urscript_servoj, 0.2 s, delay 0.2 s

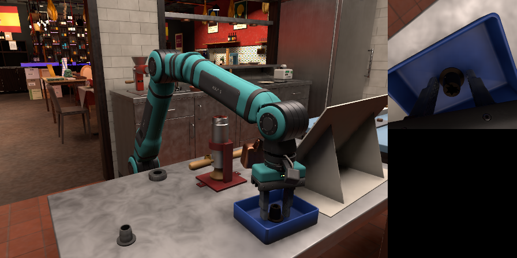R joints 5 26 79 0 74 -160, 905 -72 21, 0 -1 -100, -42 -91 0, 46. Base. Camera 1229 -555 380, -77 58 -26, 61 79 -1
servoj([0.0830, 0.4572, 1.3854, -0.0056, 1.2925, -2.7885])
rq_move(147)
set_base([0.000, 0.000, 0.0000])

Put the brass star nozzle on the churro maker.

servoj([0.0835, 0.4317, 1.3013, -0.0053, 1.4031, -2.7461])
